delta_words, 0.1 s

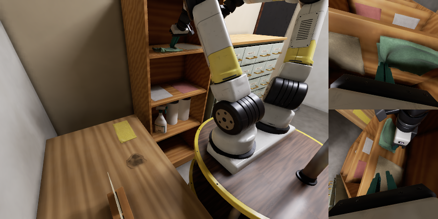R 251 90 1091, -61 75 27, -68 -67 31, 20. L 56 157 1082, -32 78 54, -86 0 -51, 2. Camera 1363, 1 53 85, 100 -1 0

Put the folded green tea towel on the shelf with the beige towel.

R right 0 L left 7 up 2 away 12 tipaway 2 cw 1 tipleft 1 open 1
